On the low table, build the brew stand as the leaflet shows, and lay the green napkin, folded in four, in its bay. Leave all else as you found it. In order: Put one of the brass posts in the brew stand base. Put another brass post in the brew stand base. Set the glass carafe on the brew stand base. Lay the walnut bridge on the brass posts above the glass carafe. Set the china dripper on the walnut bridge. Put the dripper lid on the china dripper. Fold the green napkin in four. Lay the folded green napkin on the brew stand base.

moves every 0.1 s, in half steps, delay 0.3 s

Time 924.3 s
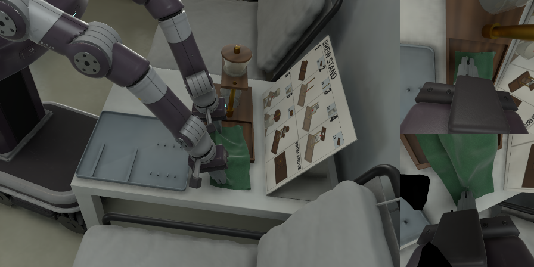C548 R528712391543590506590457491002e453612397 L526709437532593516595470489005e472601453

hold
R496496502500500500515 L499496502500500500514
R492496501499500502520 L499494502500500500515
R486496502 L496492502
R485496503500500500505 L490492503
R483494502 L484490501
R482492501 L479488501
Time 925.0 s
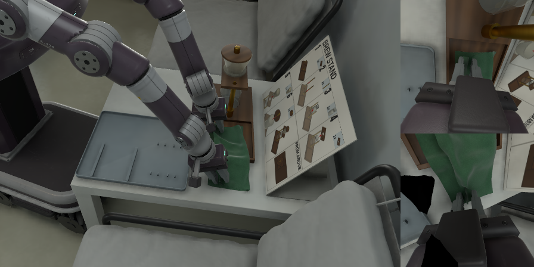C548 R527711391543590505590458492022e453610398 L526709437531593517595470489020e472600453

R484490501 L476490502
R482490501502500501504 L473492502500500500505
R482486501500500503500 L473492502499500502500
R484482501499500504500 L475488503496500505500
R487476500499500504500 L478482503496500505500
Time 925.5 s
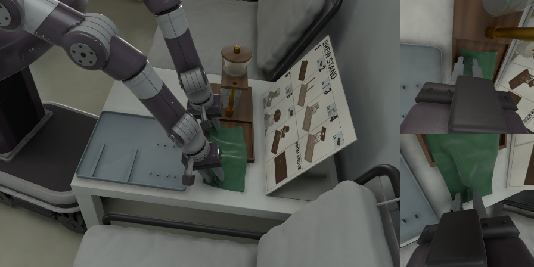C548 R523710392543590505590458491031e451606397 L521707437532593516595470489020e471595452

R490468500496500505504 L478478503496498505500
R490464500496500505500 L479472504496498505500
R493462500496500505500 L483466502495500506503
R497464498495500506500 L485462503494500505500
R497468498495500506500 L488464506492498504500
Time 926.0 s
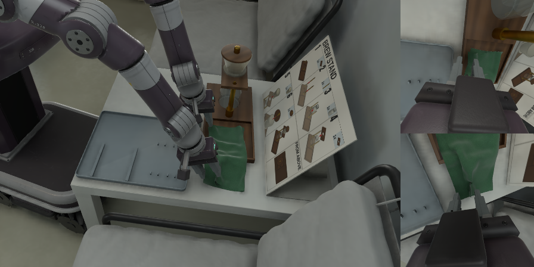C548 R519704392540592504592461492034e452596398 L514702438528595514596473490025e470587452

R497474498498500506500 L491472506494498505500
R498480499499500504505 L494480505495500506500
R498490499 L496488502
R497496500500500500497 L497496500499500502505
hold
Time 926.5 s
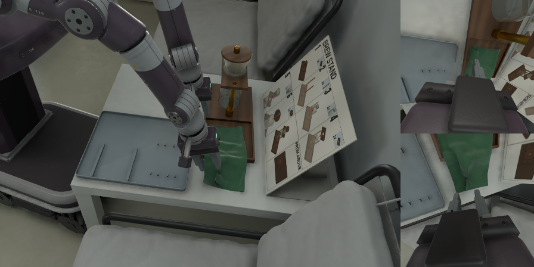C548 R519695391535594501593465493036e453589398 L511694439524597508597476492028e469577455

L499500502500500500497
R500498500
L499498502
hold
hold
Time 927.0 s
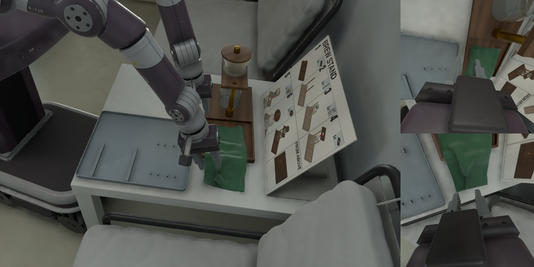C548 R519695391535594501594466493036e453589398 L511693439523597507597478492030e469577455

hold
R500496500502504501500 L494492505500502500500
R503494500504512501500 L489486511499506502504
R504490501506518502500 L484478518499510502500
R506488502509524502500 L480472523497514500500
R506488502510528503500 L478466526496516502500
R507488500510532503500 L474464528495516504500
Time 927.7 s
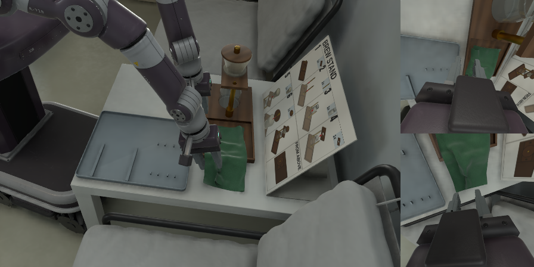C548 R519694391534594501593467486036e453589398 L510691440522597505597478489034e469573457

R510486500510532503500 L474464528496518502500
R509484502510532503500 L472466529498518503500
R509486502510532503500 L472464529498518503500
R509488502510532503500 L472464529496518502505
R507486500508532503500 L471468531498518503500
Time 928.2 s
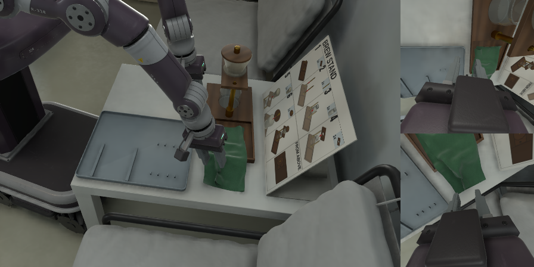C548 R522691391531595501586472457036e454588399 L504682447522598498594479474034e467561464

R506484502508532503500 L473470535500520503500
R509486502509532502500 L475474539502520504500
R509486502509532502500 L477476543504520505500
R507486500510532503500 L479480544508522506500e497478528
R508486499509532502500 L482480544508522506500
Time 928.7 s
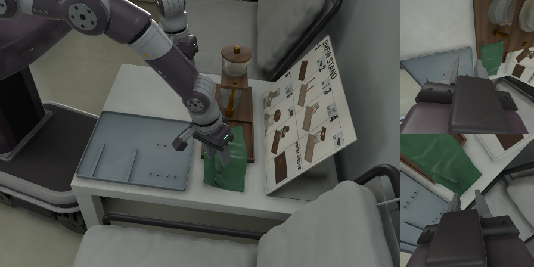C548 R524688391529596500569479430036e454588400 L497672456519598492588480458039e464550472

R506490499508534503500 L475476549508524509500
R510480500509534502500 L482470549507524508505
R508486499509532502500 L485476549507522508500
R508488499508532503500 L485478549507522508500
R509486502508532503500 L482478549507524508500
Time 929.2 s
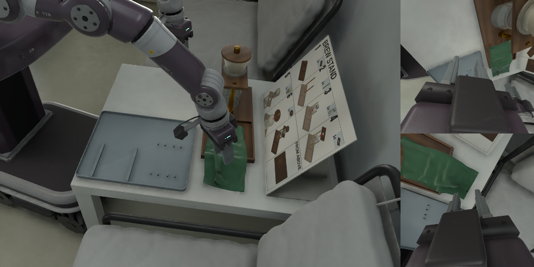C548 R527684391526597499543488411036e455590400 L492666468512599495578487439041e462543481

R509486502509532502500 L482478547507522508500
R508486499507530500500 L484478543505520506500
R505488496506528502500 L487478540504518508500
R503490500504522501500 L489482534502516507500
R504494501503518500500 L492486527502512504500
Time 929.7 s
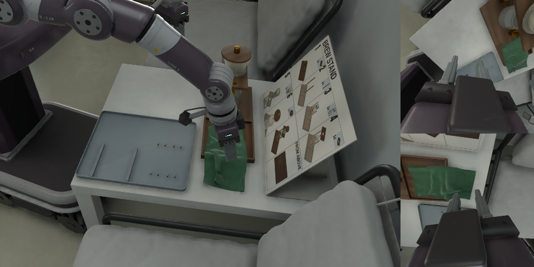C548 R530681391523597499513496401036e456592400 L487660481505600498564495423044e458538489

R504494501502512501500 L493490520503508502500
R500494500502508501500 L495494514503506502500
L497496508
hold
L498498499500500500500
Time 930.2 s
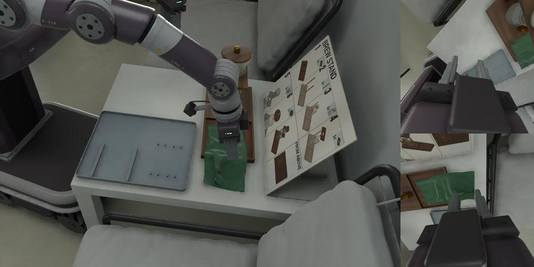C548 R531679391522598499496499400036e456594401 L485657489501600500554499416044e456535494

L498498499
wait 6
R498502499 L498502499
R498512499e501518498 L498514499e503516500
R497528500e501532498 L499528502e500532500
R497542500e500544500 L499540502e503544500
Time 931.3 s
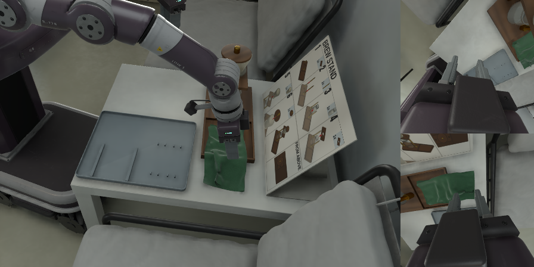C548 R531679391522598499495500400036e456595401 L485657490500600500554500416044e457536494

R498546499e501550498 L498548499e508548499
R498546499e501550498 L498546499e508546499
R497538500e500544500 L497538500e503540500
R497532500e500540500 L497534500e500538500
R500534500e500540500 L498534499e500538500
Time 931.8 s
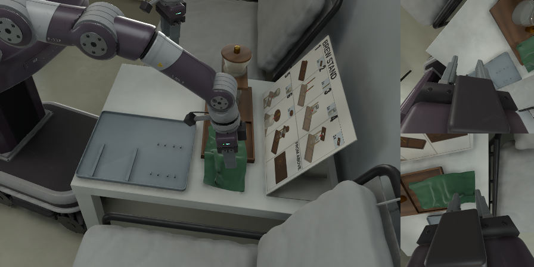C548 R531691391522598499495500400036e456606400 L485668490500600500554500416044e458547494

R497538500e501542498 L498536499e503540500
R497536500e500540500 L500534500e502538501
R500528500e500534500 L499530502e497536500
R497518500e500526500 L497520500e490528503
hold
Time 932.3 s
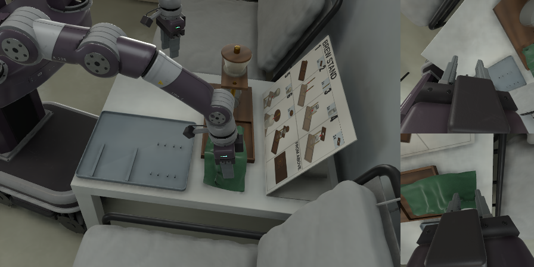C548 R531701391522598499495500400036e456616401 L485679490500600500554500416044e458557494

L498498499
hold
hold
R498500499
R498502499500502500500
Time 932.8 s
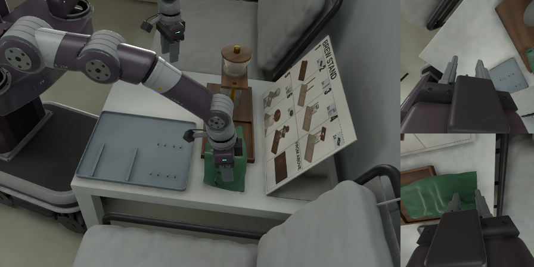C548 R531704391522598499495500400036e456619401 L485681490500600500554500416044e456560494

R498506499500504500500
R500510500500504500500
R501516498501506498500
R501522498501508498500
R501522498500508500500
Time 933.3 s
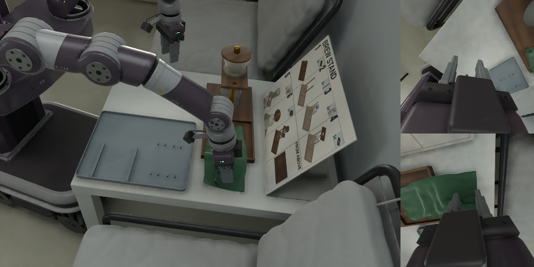C548 R531705391521598498492500400036e456621401 L485681490500600500554500416044e456560494

R501520498500508500500
R501514498500506500500
hold
R500500500
R497500500
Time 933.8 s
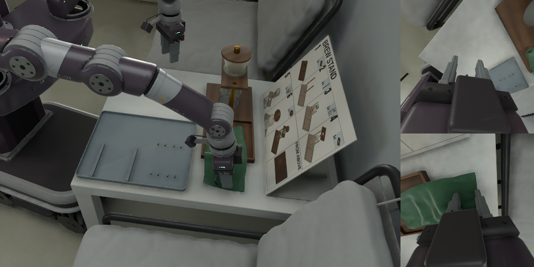C548 R532711391521598497485500401036e456629401 L485681490500600500554500416044e456560494

hold
hold
R499502502
R499506502
R498506499
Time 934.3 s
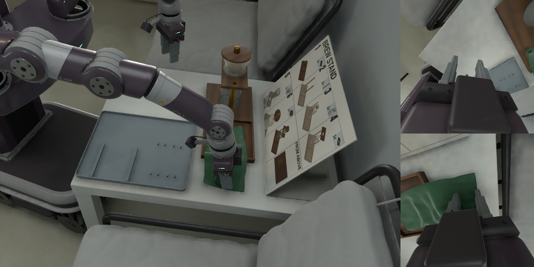C548 R532712391521598497485500401036e456629401 L485681490500600500554500416044e456560494

R498502499
R497500500
hold
hold
R497502500
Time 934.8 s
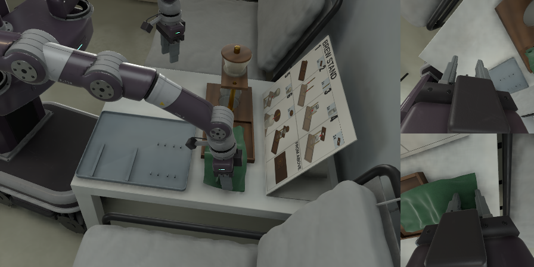C548 R532713391521598497485500401036e456631401 L485681490500600500554500416044e456560494

R499502502500500500497
R498502503
R498504506498500499493
hold
R498504503500500500496
R496504505
R496504505500500500496
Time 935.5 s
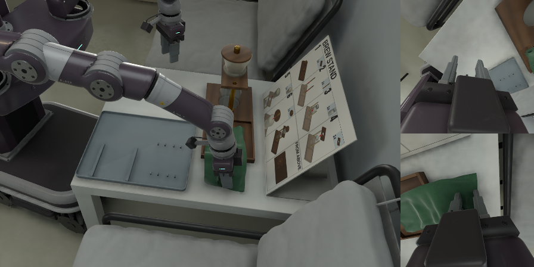C548 R533713391522598496485500401029e456631401 L485681490500600500554500416044e456560494

R498504506
R498504506500500500496
R498504506
R498504506500500500496
hold
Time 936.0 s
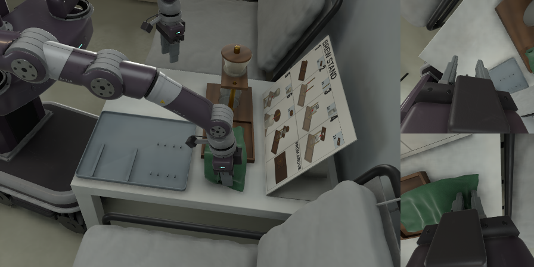C548 R533713392522598497485500401017e456631402 L485681490500600500554500416044e456560494

R496504505500500500497
R498504506
R498504506500500500497
R498504506
hold
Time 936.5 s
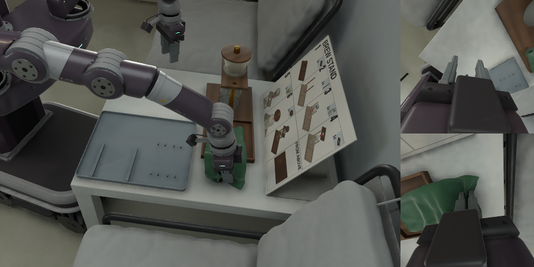C548 R533713394522598497485500401010e456631403 L485681490500600500554500416044e456560494

R498504503
hold
hold
hold
hold
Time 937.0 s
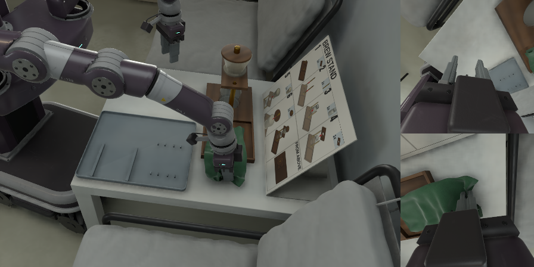C548 R533713395522598497485500401004e456632403 L485681490500600500554500416044e456560494

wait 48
R496500502
R496494502
R498484506
R500474507503498500500
R500468507
R500466507503498500500
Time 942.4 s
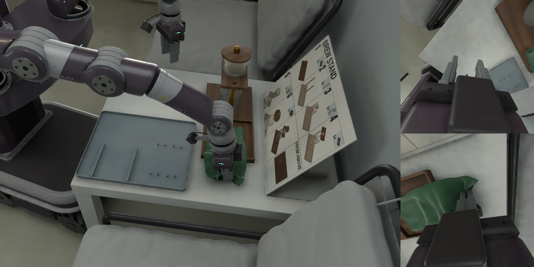C548 R533712395521598497485500401004e457629404 L485682490500600500554500416044e456560494

R500468510
R500470513503496500500
R499470517
R497470520504496498500
R499470522504496498500
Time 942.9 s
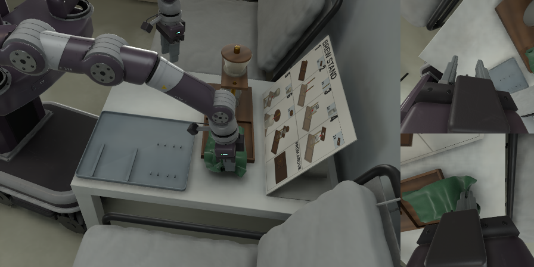C548 R533703398522598500487502401004e457621404 L485681490500600500554500416044e456560494

R499472524503496500500
R499476527503496500500
R500478530503496500500
R501480528
R499484527502498501500
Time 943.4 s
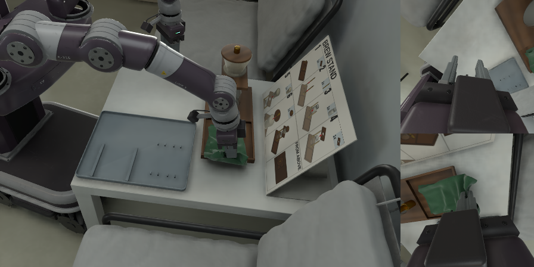C548 R534696404523597503491505401004e456614407 L485681490500600500554500416044e456560494

R499488522503496500500
R499490517
R499492514
R500494510
hold
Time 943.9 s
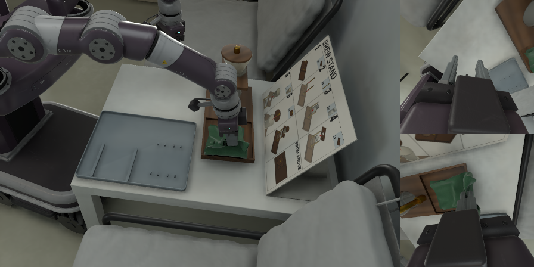C548 R534693411523597505494507400004e456612410 L485681490500600500554500416044e456560494

R497498500
hold
hold
R499500504500502500500
R498500509502506501500
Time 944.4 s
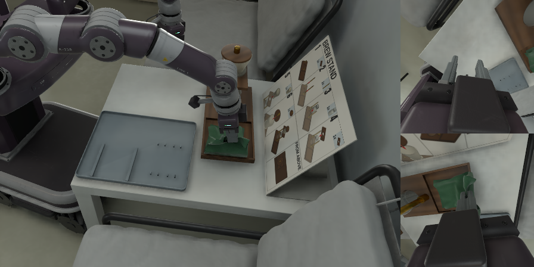C548 R534692413523597505494507400004e456611410 L485681490500600500554500416044e456560494

R498502516503510500500
R497504520503512500500
R497504523504514501500
R501506526504516501500
R501508526504516501500
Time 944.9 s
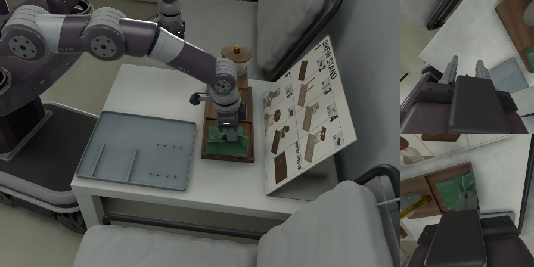C548 R534693416523597505487508401004e456612412 L485681490500600500554500416044e456560494

R498508526504514501500
R498510526506514499500
R499514524506512499500
R500518523504512501500
R500518523503512500500
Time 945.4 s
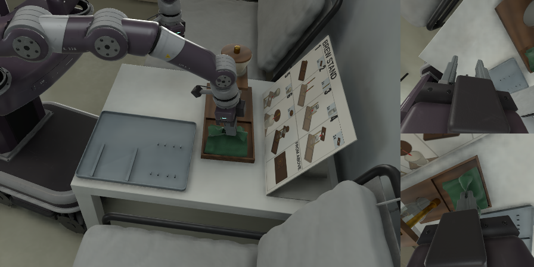C548 R534696423523597506472512405004e456615416 L485681490500600500554500416044e456560494

R501518521503508500500
R501518518503506500500
R498522516503504500500
R496522515503502500500
R499520512503502500500
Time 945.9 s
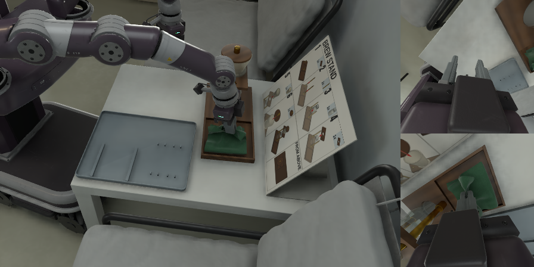C548 R535701429523597507463515408004e457622419 L485682490500600500554500416044e456560494

R498518509
R500512507501500498500
R499510504
R498508503501500498500
R498506503
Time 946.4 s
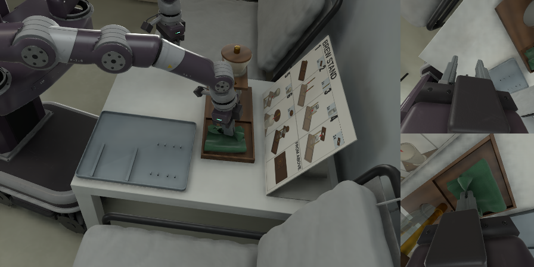C548 R535707433523597508462516409004e457628421 L485682490500600500554500416044e456560494

hold
hold
hold
hold
hold
